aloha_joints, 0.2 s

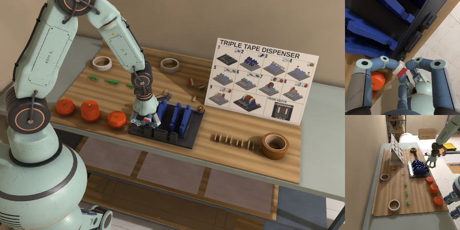R joints 46 21 130 21 20 109, 258 -277 93, 8 -4 -100, -99 -10 -8, 18, tips 0 -19 132, 13 8 132, -14 8 132. Torso joints 280. Base. Camera -607 -635 1035, 69 21 -69, 32 -95 3
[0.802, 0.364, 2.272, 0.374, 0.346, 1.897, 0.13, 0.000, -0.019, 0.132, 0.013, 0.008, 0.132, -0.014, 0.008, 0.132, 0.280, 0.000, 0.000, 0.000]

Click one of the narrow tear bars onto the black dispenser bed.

[0.798, 0.383, 2.277, 0.390, 0.321, 1.884, 0.02, 0.000, -0.015, 0.130, 0.012, 0.005, 0.130, -0.015, 0.005, 0.131, 0.280, 0.000, 0.000, 0.000]
